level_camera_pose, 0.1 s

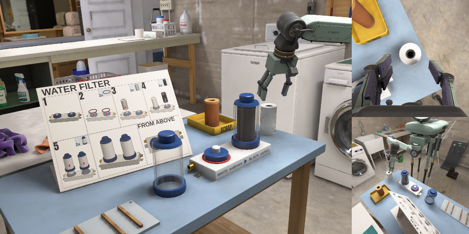R 328 301 1109, -8 94 34, 97 0 23, 75. Camera 1264, -1 32 95, 100 5 0
R582575527492594534597500523075

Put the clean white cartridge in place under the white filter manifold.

R582578529492594533597500523075
